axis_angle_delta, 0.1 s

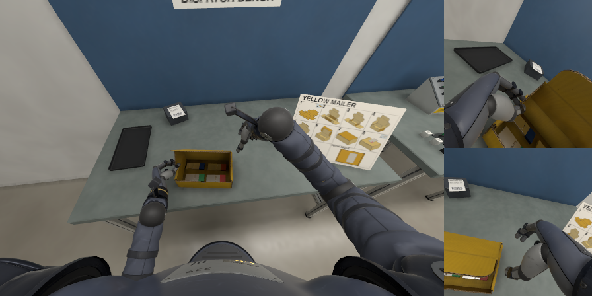R 479 -69 244, 5 31 -95, 97 -26 -3, 65, tips 14 7 125, 24 87 126, 6 87 125, -10 40 66, -21 39 59. L 456 192 123, 78 -50 -37, -54 -84 0, 3, tips 15 -37 125, 24 -56 125, 7 -54 126, -10 -43 56, -22 -41 50. Base. Head 0 52. Camera 125 -1 647, 62 0 -78, 0 -100 0

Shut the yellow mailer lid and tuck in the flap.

right position: 1.9 3.3 0.9; rotation: -0.66 0.36 0.66 9.8; gripper: 7.1; thumb: 0.1 -0.3 0.0; index: 0.0 0.3 0.0; middle: 0.0 0.3 0.0; ring: 0.0 0.0 0.0; little: 0.0 -0.1 0.0
left position: 0.0 0.0 -0.1; rotation: -0.28 0.29 -0.92 0.4; gripper: 0.0; thumb: 0.0 -1.0 -0.3; index: -0.1 0.4 -0.1; middle: -0.1 0.8 -0.4; ring: 0.0 0.1 0.0; little: 0.1 0.0 0.0
base: 0.0 0.0 0.0
